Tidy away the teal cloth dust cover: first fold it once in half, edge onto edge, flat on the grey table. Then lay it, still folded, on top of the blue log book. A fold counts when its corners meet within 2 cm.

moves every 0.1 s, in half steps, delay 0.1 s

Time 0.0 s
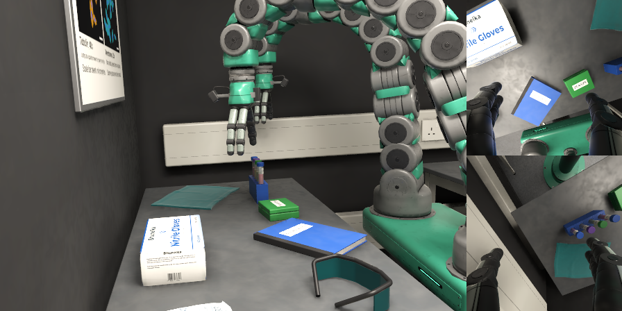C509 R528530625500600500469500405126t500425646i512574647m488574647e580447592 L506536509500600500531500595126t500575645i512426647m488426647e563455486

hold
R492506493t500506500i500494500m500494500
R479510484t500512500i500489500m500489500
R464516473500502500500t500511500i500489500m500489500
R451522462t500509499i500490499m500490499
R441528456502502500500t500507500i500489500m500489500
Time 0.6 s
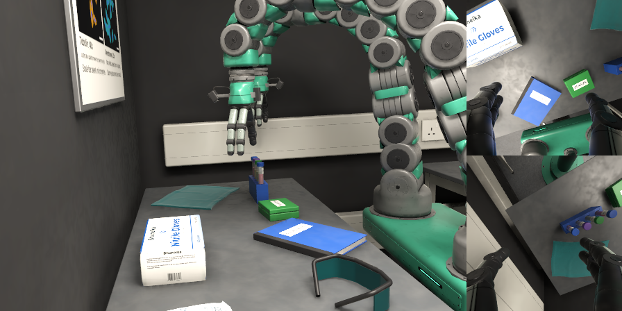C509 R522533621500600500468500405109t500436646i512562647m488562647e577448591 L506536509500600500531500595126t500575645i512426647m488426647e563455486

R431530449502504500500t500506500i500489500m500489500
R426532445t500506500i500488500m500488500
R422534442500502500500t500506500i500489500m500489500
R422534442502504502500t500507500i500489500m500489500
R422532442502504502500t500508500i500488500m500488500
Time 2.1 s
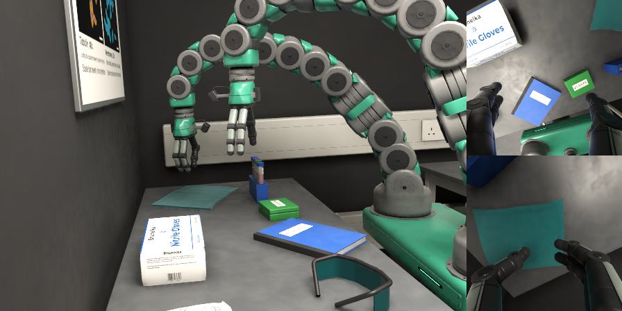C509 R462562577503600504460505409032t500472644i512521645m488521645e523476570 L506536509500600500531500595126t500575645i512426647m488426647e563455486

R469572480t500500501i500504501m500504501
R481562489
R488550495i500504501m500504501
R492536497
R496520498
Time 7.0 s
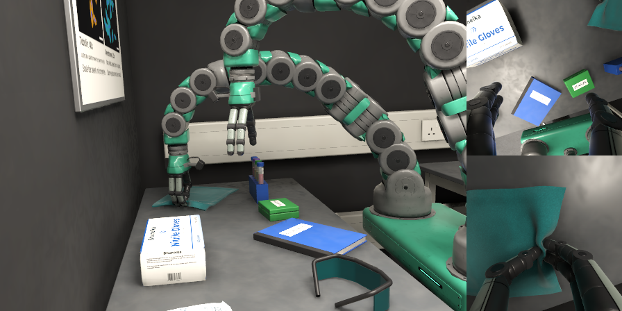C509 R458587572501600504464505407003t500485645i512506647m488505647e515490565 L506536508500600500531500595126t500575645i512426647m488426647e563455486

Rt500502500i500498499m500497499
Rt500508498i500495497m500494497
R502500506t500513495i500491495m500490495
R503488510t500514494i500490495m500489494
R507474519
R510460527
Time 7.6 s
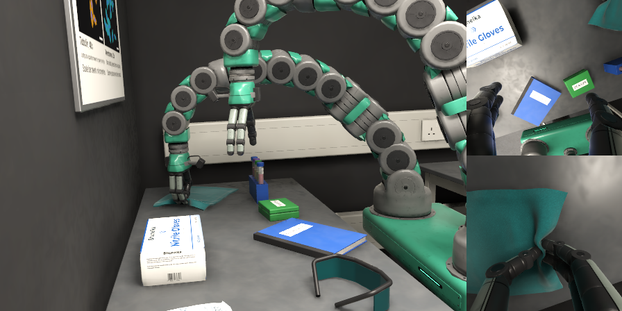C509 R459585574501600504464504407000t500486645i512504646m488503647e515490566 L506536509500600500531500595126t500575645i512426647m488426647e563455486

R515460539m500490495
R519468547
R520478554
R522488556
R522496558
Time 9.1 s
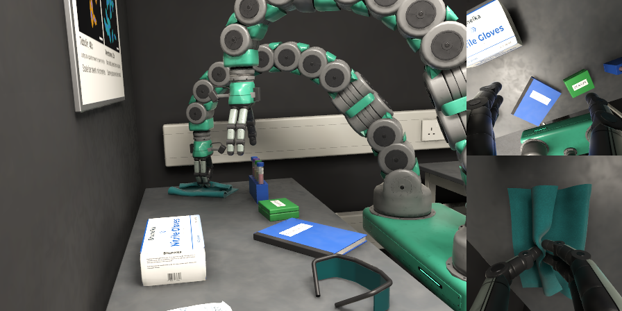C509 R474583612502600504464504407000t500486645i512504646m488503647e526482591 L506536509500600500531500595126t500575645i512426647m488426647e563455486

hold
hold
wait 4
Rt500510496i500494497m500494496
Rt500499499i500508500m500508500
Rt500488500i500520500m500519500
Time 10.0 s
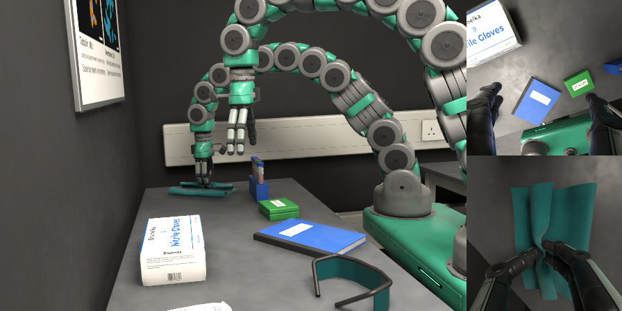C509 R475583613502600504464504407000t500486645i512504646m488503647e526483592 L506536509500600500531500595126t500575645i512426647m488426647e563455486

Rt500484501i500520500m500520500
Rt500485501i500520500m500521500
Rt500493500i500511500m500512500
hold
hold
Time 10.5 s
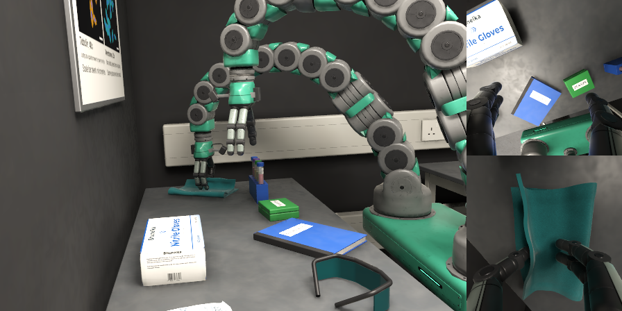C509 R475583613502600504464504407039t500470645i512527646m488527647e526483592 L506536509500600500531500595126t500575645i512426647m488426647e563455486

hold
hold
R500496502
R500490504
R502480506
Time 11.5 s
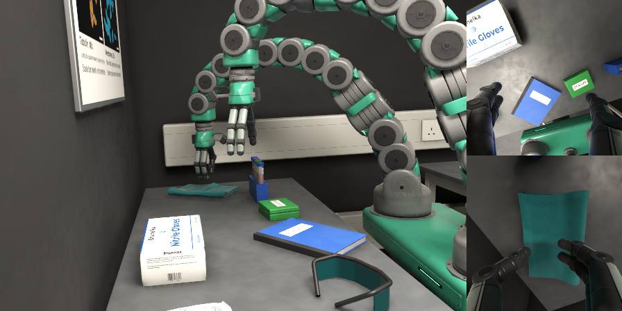C509 R476573615501600504464504407041t500470645i512529646m488529647e530477593 L506536509500600500531500595126t500575645i512426647m488426647e563455486

R541428487
R545428481
R543434481
R537444485
R531452486
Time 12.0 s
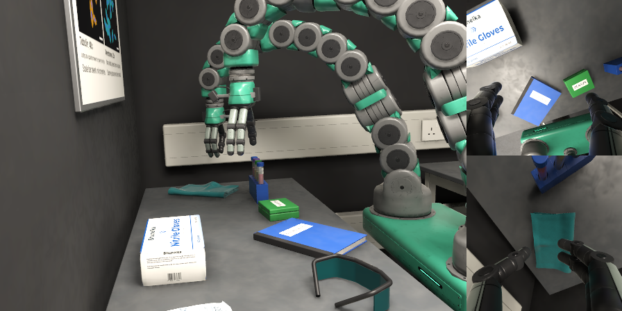C509 R487554612501600504463504407041t500470645i512529646m488529647e542464588 L506536509500600500531500595126t500575645i512426647m488426647e563455486

R525462488
R515478493
hold
R500500500
hold
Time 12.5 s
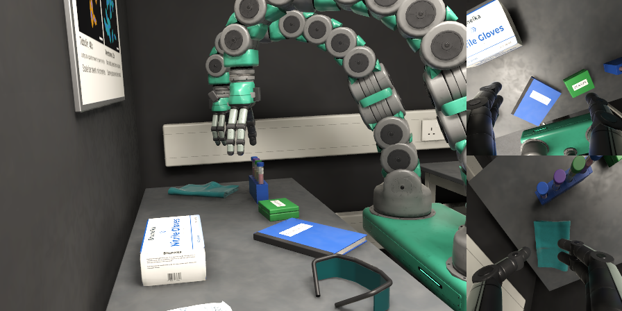C509 R492546609501600504464504407041t500470645i512529646m488529647e548459586 L506536509500600500531500595126t500575645i512426647m488426647e563455486

R500500500
R500502500500504500500 L505498490
R500508500500510500500 L510494475
R500512500500518500500 L517488457
R498516500500524502500 L522486443
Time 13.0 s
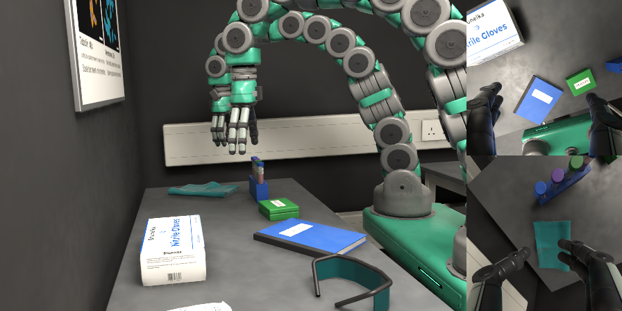C509 R492546609502600504460504408041t500470645i512529646m488529647e548460586 L506536506500600500531500595126t500575645i512426647m488426647e565454484

R498520498500528502500 L529482430
R498524498500534502500e493510487 L534478418
R498524498500536502500 L534478412
R498524500500536502500 L537484408
R498524498500536504500 L539486409
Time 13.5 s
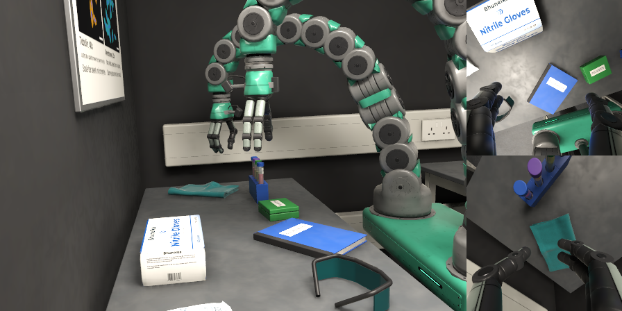C509 R491553609501600503434503425041t500470645i512529646m488529647e546462584 L515531484499600501531500595126t500575645i512426647m488426647e574449470

R498526500500538504500 L537488408
R496526498500538502500 L537492408
R498526498500536502500 L537496406e537496434
R498526498500536502500 L539498407
R496526498500538502500 L537500406
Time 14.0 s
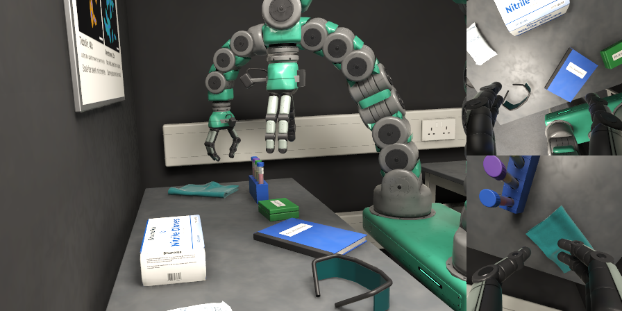C509 R491560609500600503412501452041t500470645i512529646m488529647e544465583 L525528460499600501531499595126t500575645i512426647m488426647e585446453

R494524498500538502500 L537498408
R496524498498536504500 L537498408
R496524498498536504500 L537500408
R496524498500536502500 L537500408
R496526498500538502500 L537500408e534510442
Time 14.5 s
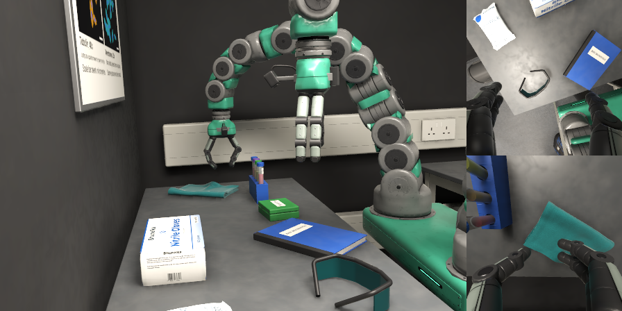C509 R489566608498600502401499484041t500470645i512529646m488529647e542468583 L534528435499600501531500595126t500575645i512426647m488426647e596446437

R496526496498538502500 L537500408
R496524498498536502500 L534502416
R494524498500536502500 L531500424
R494524498500536502500 L524500438
R496522496498534502500 L520500451
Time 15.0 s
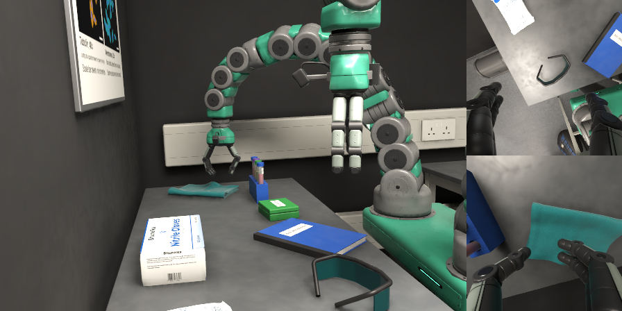C509 R488573607498600502402498519041t500470645i512529646m488529647e540472582 L543528412500600501531499595126t500575645i512426647m488426647e604449423

R496524498498528502500 L512500469
R494528496500520502500
R492528495500510500500
R492526495500504500500
R494520498
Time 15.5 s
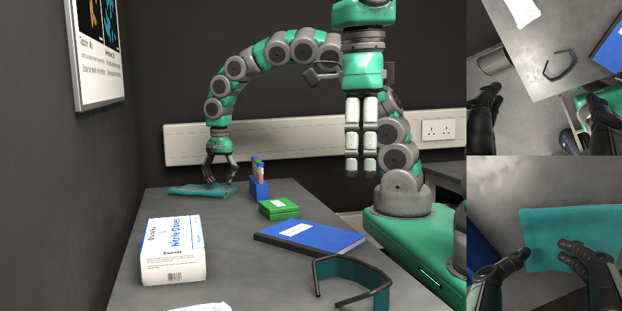C509 R487580606498600501407497537041t500470645i512529646m488529647e537477581 L545528407500600500531500595126t500575645i512426647m488426647e606450419

hold
hold
hold
R500502500
R500506500
R498508500
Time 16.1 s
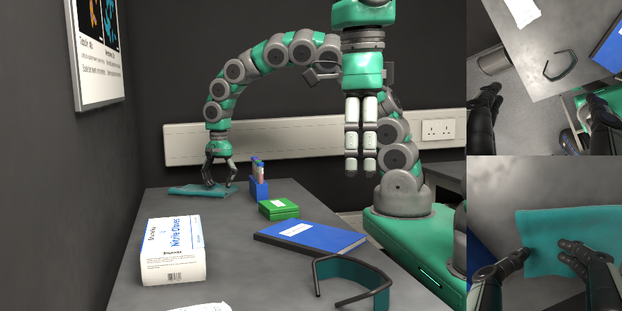C509 R486582606497600501407497538041t500470645i512529646m488529647e535478581 L545528407500600500531500595126t500575645i512426647m488426647e606450419

R498510500
R500510500
R500508500
R500508500
R500512500
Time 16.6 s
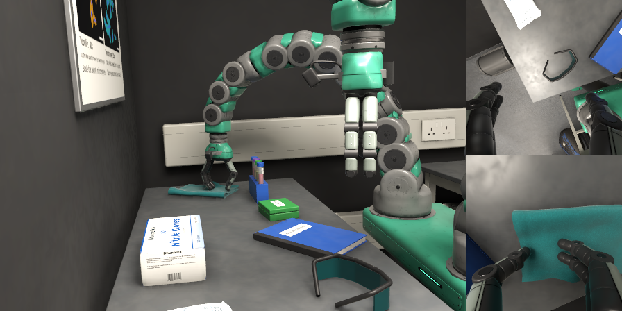C509 R486585606497600501407497537041t500470645i512529646m488529647e534479581 L545528407500600500531500595126t500575645i512426647m488426647e606450419

R500512500
R500512498
R500500500
Rt500500501
Ri500500501
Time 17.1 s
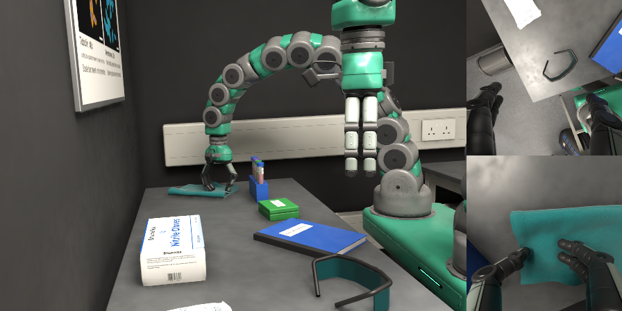C509 R486586606497600501407497537041t500470645i512529646m488529646e534480581 L545528407500600500531500595126t500575645i512426647m488426647e606450419

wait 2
Rt500499500
Rt500503500i500497500m500498500
Rt500505500i500494500m500495500
R502504500500498502500
Rt500505500i500494500m500495500
R500506498t500505500i500494500m500495500
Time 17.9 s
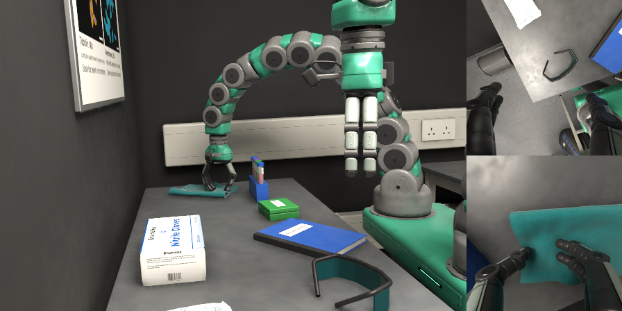C509 R486586606497600501407497537036t500473646i512526647m488526646e534480582 L545528407500600500531500595126t500575645i512426647m488426647e606450419

Rt500505500i500494500m500495500
R500504500t500505500i500494499m500495500
Rt500505500i500494499m500496500
Rt500505500i500494500m500496500
R500506500t500505500m500496500
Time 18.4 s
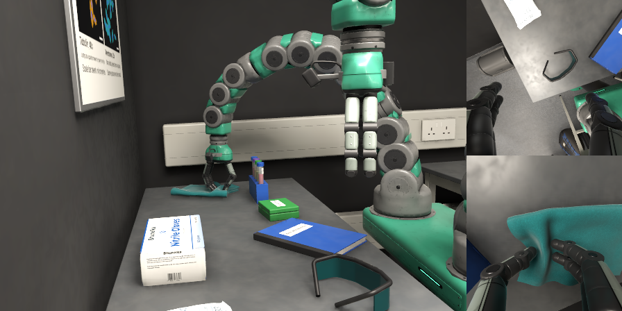C509 R486586606496600501407496537021t500481645i512518647m488519646e534480581 L545528407500600500531500595126t500575645i512426647m488426647e606450419

Rt500505500i500495500m500496500
Rt500505500i500494499m500496500
Rt500505500i500494499m500496500
Rt500505500i500494500m500496500
Rt500505500m500495500
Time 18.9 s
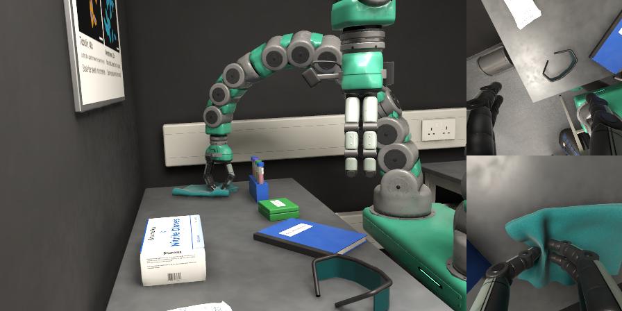C509 R486586606496600501407496537009t500487646i512512647m488514646e534480581 L545528407500600500531500595126t500575645i512426647m488426647e606450419

Rt500500499i500494500m500495500
Rt500499499i500493499m500495500
Ri500492499m500494500
R502506500i500498499m500494500
Rm500494499
Rt500501500i500499499m500493499
Rm500493499
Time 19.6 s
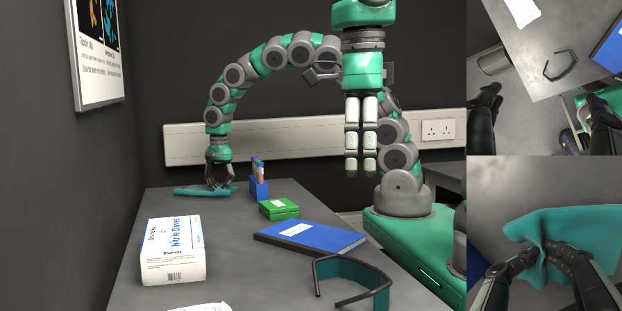C509 R486586606496600501407496537006t500485645i512508647m488508647e534480582 L545528407500600500531500595126t500575645i512426647m488426647e606450419

Rt500504498i500495498m500495498
Rt500510496i500491496m500492496
R500500500t500514494i500488495m500489494
R498486500
R494470502
R492452503
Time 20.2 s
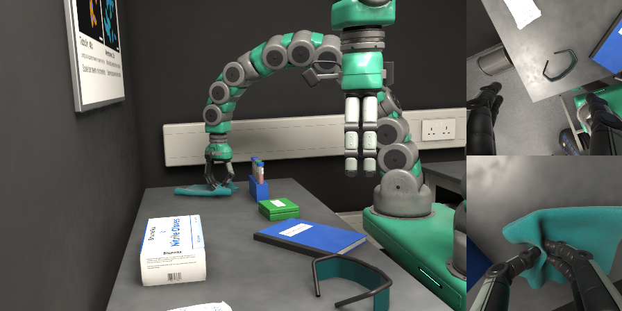C509 R485584606496600501407496537002t500487645i512506646m488505647e535479581 L545528407500600500531500595126t500575645i512426647m488426647e606450419

R488434505500502500500
R483418507500504500500
R486408503500506500500
R484400497500508500500
R491398487500510500500
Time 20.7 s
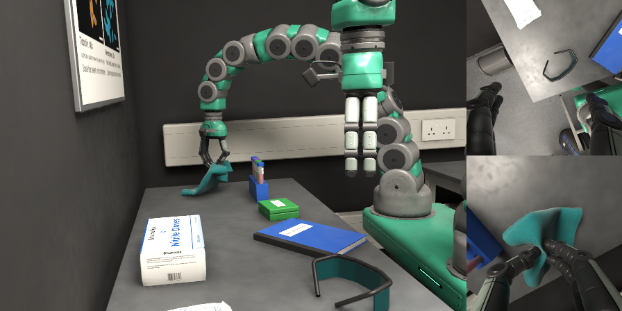C509 R482563607496600501408496540001t500487645i512505646m488505646e538472582 L545528407500600500531500595126t500575645i512426647m488426647e606450419

R496398478500510500500
R502402468500510500500
R505406456500512500500
R512418443498512498500
R511432427498510498500
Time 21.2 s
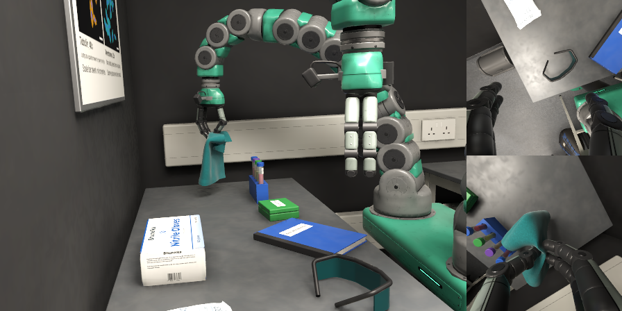C509 R481540600496600502412495548001t500487645i512505646m488505646e543462578 L545528407500600500531500595126t500575645i512426647m488426647e606450419

R514454413498510498500
R515470401500510500500
R517482399500510500500
R519488397498510498500
R523494399498512498500
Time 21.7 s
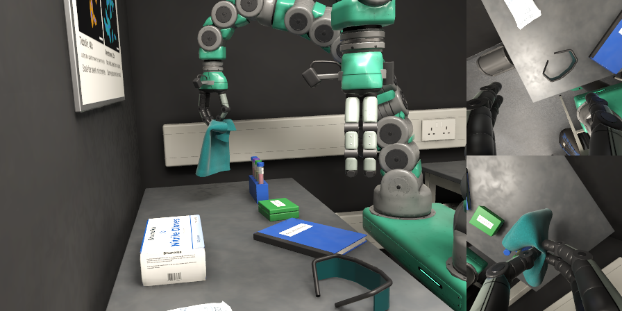C509 R485528574496600503417495556001t500487645i512505646m488505646e549456563 L545528407500600500531500595126t500575645i512426647m488426647e606450419

R527500400498512500500
R535502402498510500500e535504428
R541504405498510498500e539504427
R547506407500510498500e543504431
R549508407500510500500
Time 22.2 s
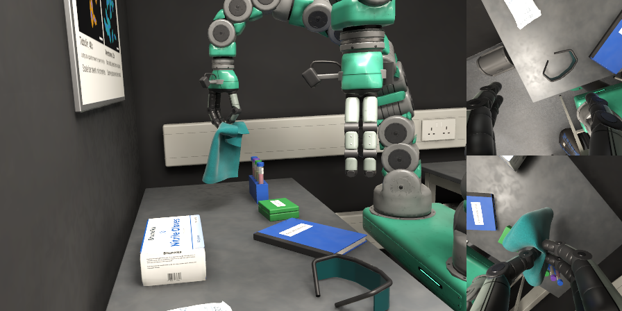C509 R494528548497600503423496564001t500487645i512505646m488505646e558456544 L545528407500600500531500595126t500575645i512426647m488426647e606450419

R548510411500510500500
R548512415498510498500
R544514423498510498500
R537510432498508500500
R530508446
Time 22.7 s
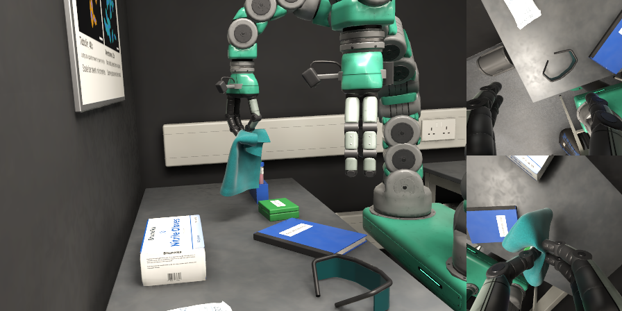C509 R506531525497600503430496571001t500487645i512504646m488505646e570458527 L545528407500600500531500595126t500575645i512426647m488426647e606450419

R523506460500502498500
R516504475
R507502488
hold
hold
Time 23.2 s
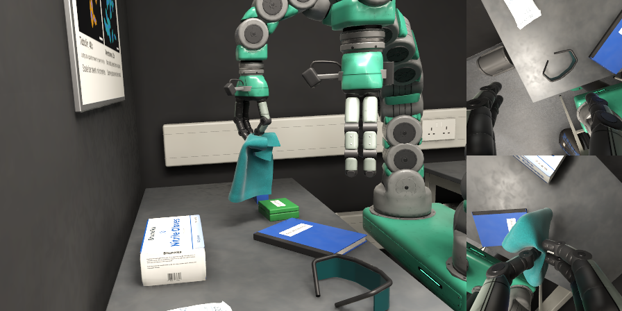C509 R511533517497600503431496572001t500487645i512504646m488505646e575460521 L545528407500600500531500595126t500575645i512426647m488426647e606450419

hold
hold
hold
hold
hold
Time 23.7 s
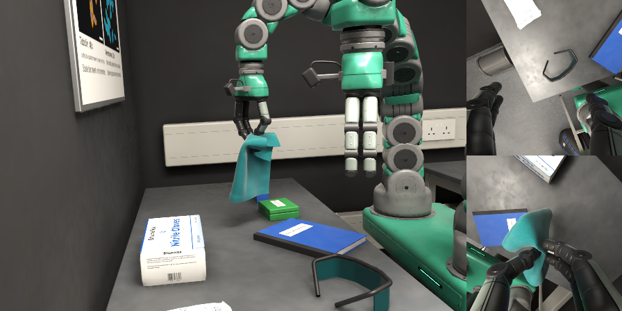C509 R511533517498600503430496572001t500487645i512504646m488505646e575460521 L545528407500600500531500595126t500575645i512426647m488426647e606450419

hold
hold
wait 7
R507512492
R517524483500502500500
R526536474
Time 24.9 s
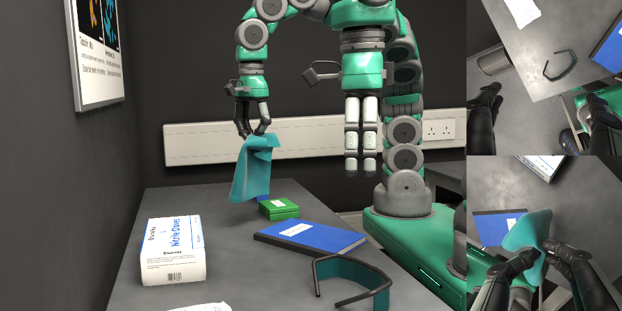C509 R511534517497600503430496572001t500487645i512504646m488505646e575460520 L545528407500600500531500595126t500575645i512426647m488426647e606450419

R532544470500502500500
R535544464500502500500
R537542463
R539542463500502498500
R541538461
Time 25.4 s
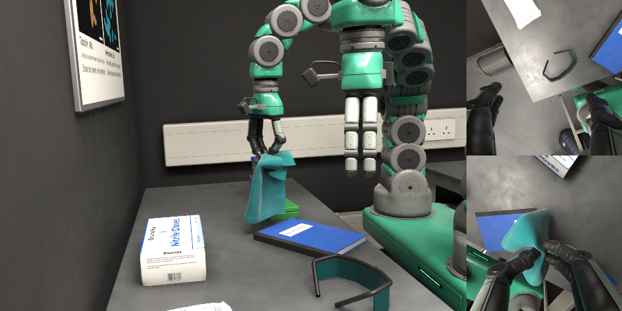C509 R519545509497600503432496573001t500487645i512504646m488505646e583466512 L545528407500600500531500595126t500575645i512426647m488426647e606450419

R541536461
R541536461e540532467
R541536459e538526471
R539534459e533512482
R541536459e531512484
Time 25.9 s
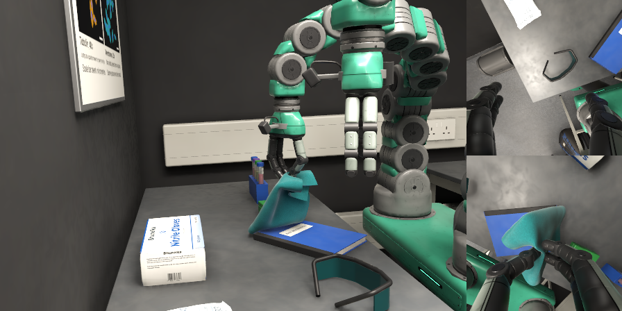C509 R530555498498600503432496573001t500487645i512504646m488505646e593473503 L545528407500600500531500595126t500575645i512426647m488426647e606450419

R541536461e531510484
R541536461e529508486
R541536459e531514484
R541536459
R541538461e527516484
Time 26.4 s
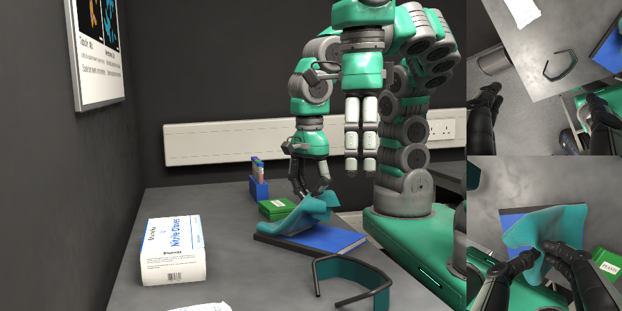C509 R541565487498600503432497573001t500487645i512504646m488505646e601476499 L545528407500600500531500595126t500575645i512426647m488426647e606450419

R536544467e517510487
R528550472e511514487
R513548487
R500542500
R494532506
